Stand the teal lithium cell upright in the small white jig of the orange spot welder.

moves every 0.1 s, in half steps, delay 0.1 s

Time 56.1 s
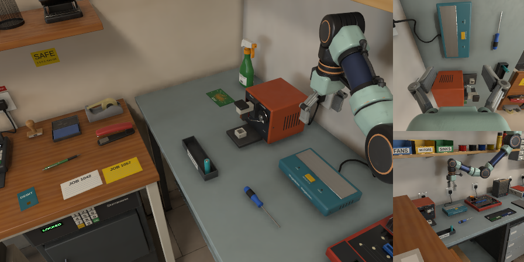C540 R573628413500600500409500459096e578592340

hold
B504503500
B515510500
B529519500
B540526501
B544528501
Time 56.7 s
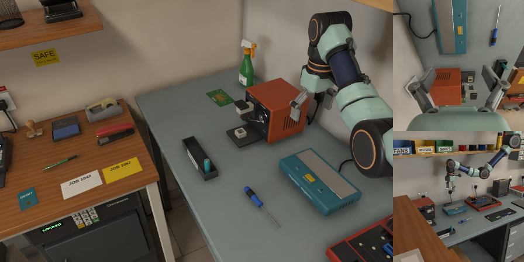C540 R562628420500600500409500459096e568592347

B541526500
B530519500
B516511500
hold
hold
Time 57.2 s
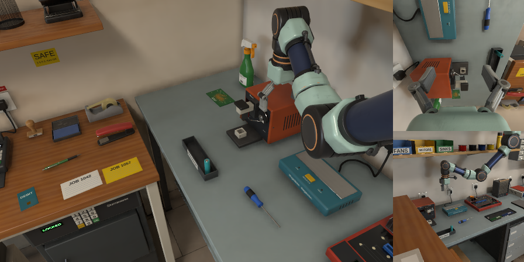C540 R549628429500600500409500459096e554592355

hold
hold
hold
hold
R496502500501496498500
R485506500500486494500
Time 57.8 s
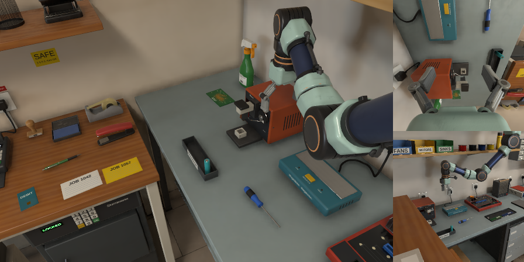C540 R549628428500600500409500459096e555592355

R464510498502468486500
R441514495504448476500
R421518491506430466500
R404518485505412457500
R391512480502400449500
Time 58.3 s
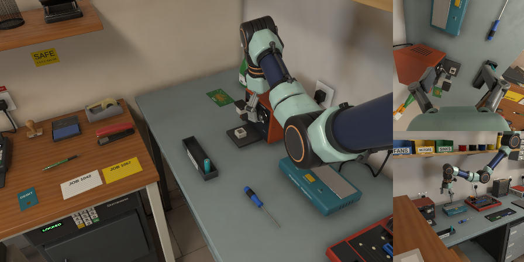C540 R536631427519598507436517425096e546593352

R381502474502390440500
R378492470499390435500
R376484460498392432500
R381476458500400433500
R391472456501412435500
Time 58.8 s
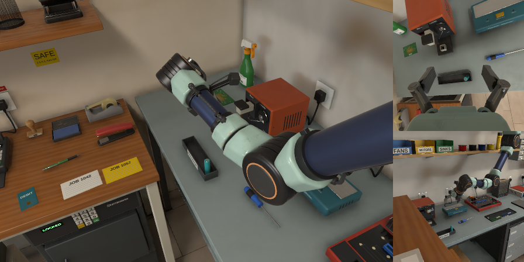C540 R502629418548575545546522414096e524598335

R407472458502430444500
R430476466501448457500
R453484473502466470500
R479492489502484486500
hold
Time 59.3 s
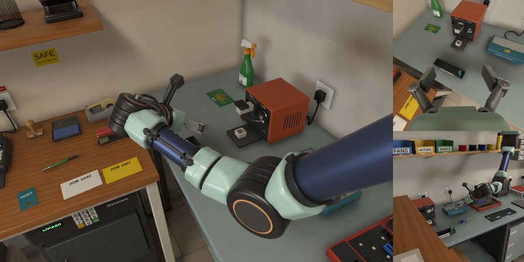C540 R486624410548558566581500441096e519599326

hold
hold
R500500500500500500500
R500504500
R500512500e500512500
R500524500e500526500
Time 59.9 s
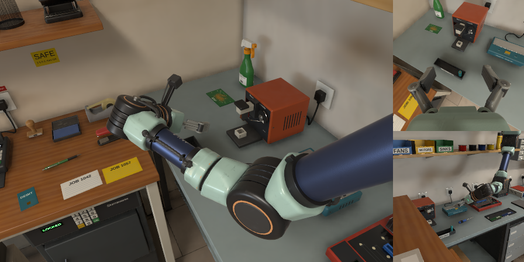C540 R486624410548557567581500442096e519599326

R501536498e500540500
R500546500e500544500
R500556500e500546500
R500554500e500546500
R500548500e500546500
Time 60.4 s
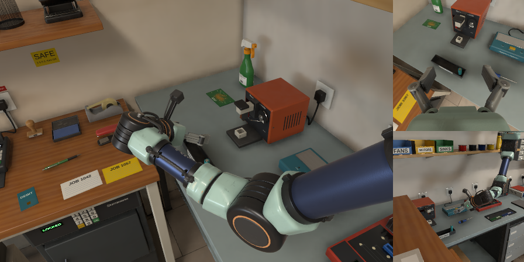C540 R486636410548557566581500442096e519608326

R500546500e500544500
R500542500e500542500
R500542500e500542500
R500542500e500544500
R500540500e500544500
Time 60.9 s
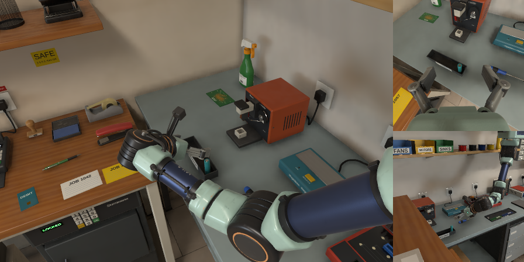C540 R486647410548557566581500442096e519620326

R500544500e500544500
R500544500e500544500
R500542500e500542500
R500540500e500542500
R500544500e500542500
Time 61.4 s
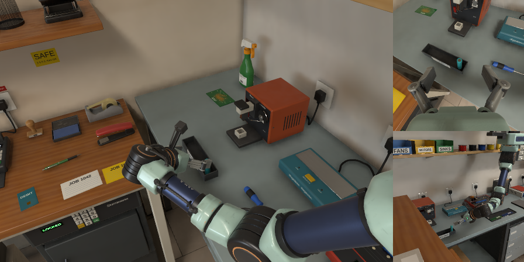C540 R486658410548557566581500442096e519631326

R500542500e500542500
R500538500e500542500
R500532500e500542500
R500522500e499534502
hold
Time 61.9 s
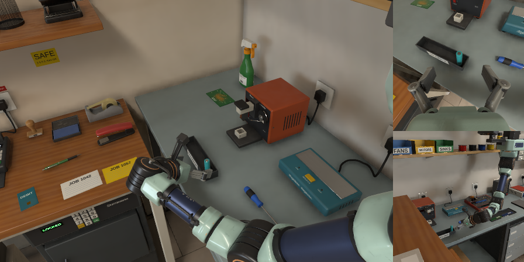C540 R486668410548557567581500442096e519642326

hold
hold
hold
R500502500
R502504501500500500474
R509508510
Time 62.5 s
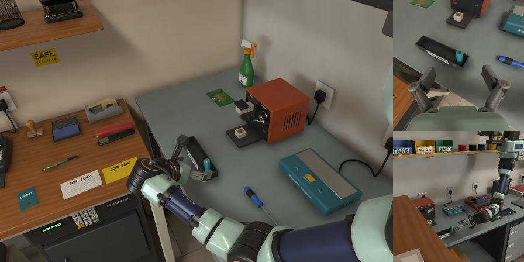C540 R486669410548557567581500442096e519644326

R517516520500500500460
R528526536500500500463
R534534543500500500460
R529530538500500500471
R521522528
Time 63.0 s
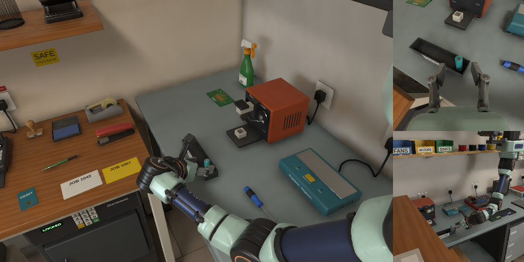C540 R491674416548557566581500441048e521644328

R509512515
hold
hold
R500500500500500500475
hold
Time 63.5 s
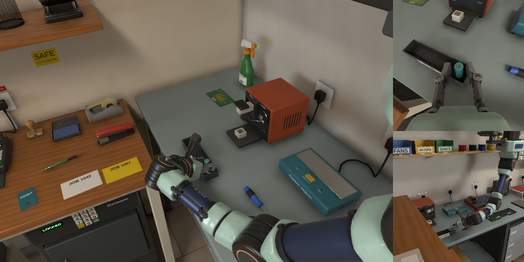C540 R494677420548557566581500441034e522644330

hold
hold
hold
hold
R501490498
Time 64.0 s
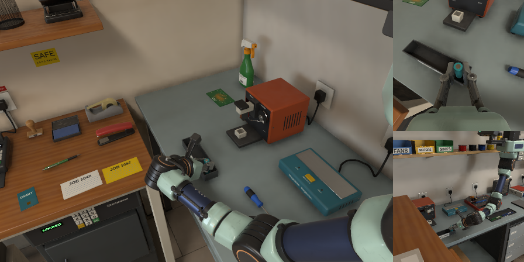C540 R494677420548557566581500441017e522644330

R501474498
R500454500
R502442505502500501500
R512444523505500498500
R528454542509500493500
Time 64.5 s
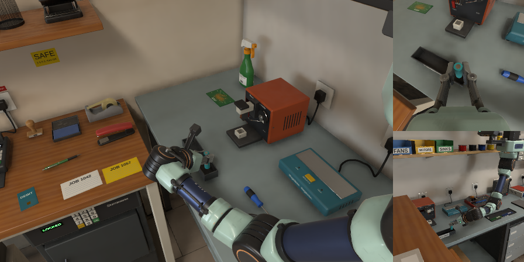C540 R494667421547557567581501442017e522644330

R543474564510500491500
R552492576510500491500
R551504576509500493500
R544512566509500495500
R534514549506498496500
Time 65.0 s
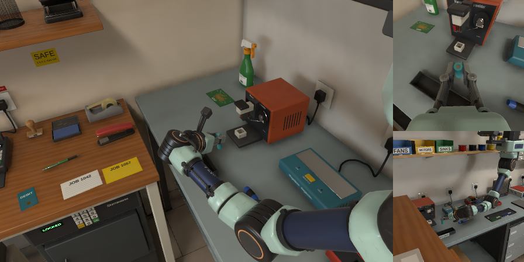C540 R506663438552549571581500441017e524641337

R523512534505498498500
R511508515
R504502506
hold
R500500500
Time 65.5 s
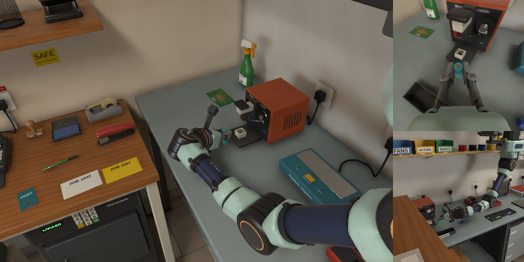C540 R510665444552546572581500442017e526640341

hold
hold
R511504511509500495500
R523506523519500491500
R537510535528500486500
R542510539533500484500
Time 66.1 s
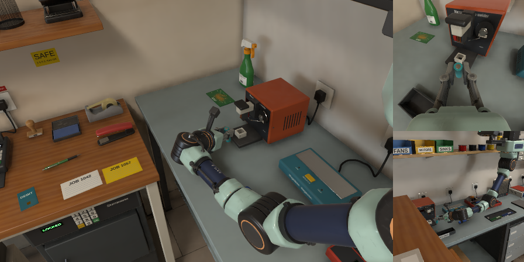C540 R514666448554535577581502442017e527640342

R541510541533498484500
R535508536530498486500
R527508529518498493500
R518508525
R511506520
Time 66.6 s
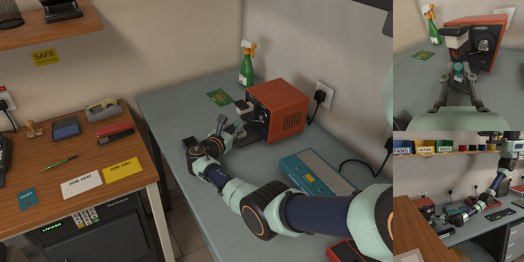C540 R522668456556513582582506443017e527637347

R506504516497500501500
R503504514487502501500
R503506514478502501500
R502506516473502502500
R503508512471502503500
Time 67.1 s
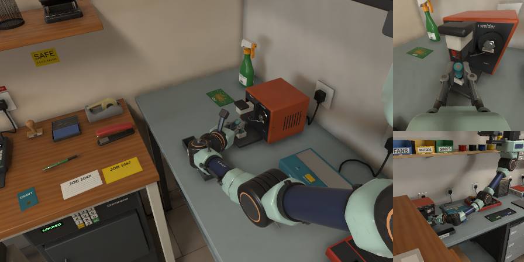C540 R523670460557521580581501442017e527632351

R506506511472502510500
R507504509477502518500
R508504508480500522500
R508504508482500523500
R508506508483500519500
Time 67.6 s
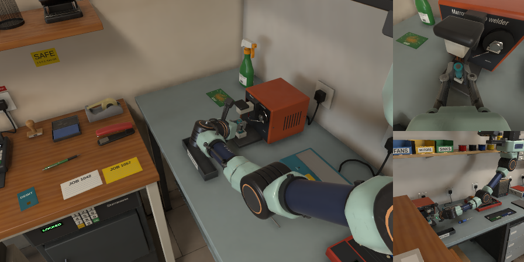C540 R525671463553545572581498441017e528630354

R506508507482500516500
R504510506486500512500
R503508503
R500506500497500503500
hold
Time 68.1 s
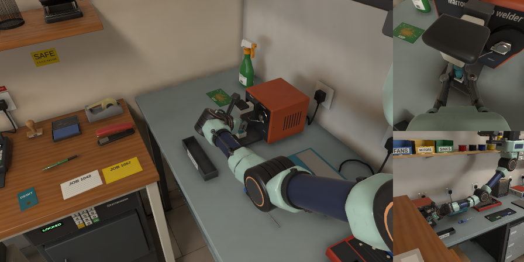C540 R526673464548558566581500441017e530629357

hold
hold
R501504498500500500519
hold
hold
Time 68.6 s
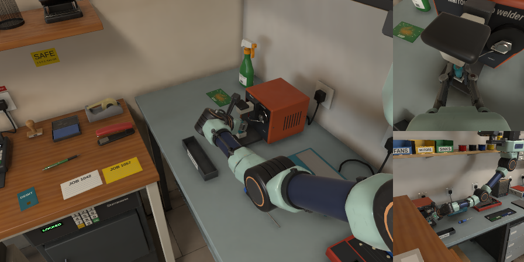C540 R526674464548558566581500441023e530629357

hold
hold
hold
R494496493
R486492481
R473482462500500500508
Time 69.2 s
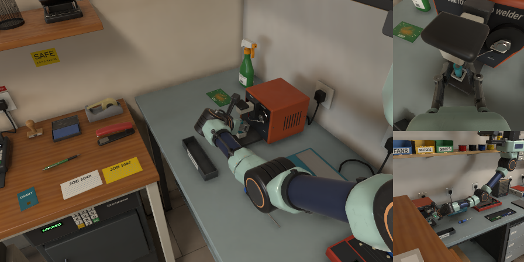C540 R525673463548558566581500441036e530629357

R459468443
R452456434500500500533
R450448433
R459448443501500498517
R470460459
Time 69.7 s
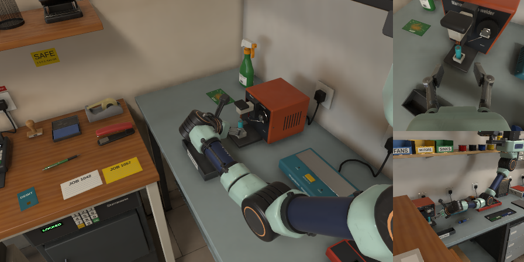C540 R514663448547558567582501442070e528637346

R484476476
R493490491
hold
hold
hold
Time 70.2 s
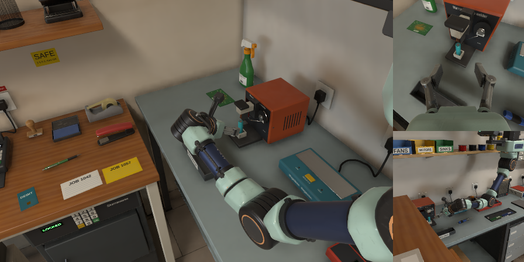C540 R511659444547558567581500442070e527639343

hold
hold
hold
hold
hold
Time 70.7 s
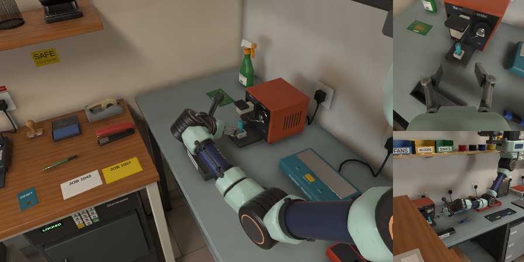C540 R511659444547558566581500442070e527639343

done
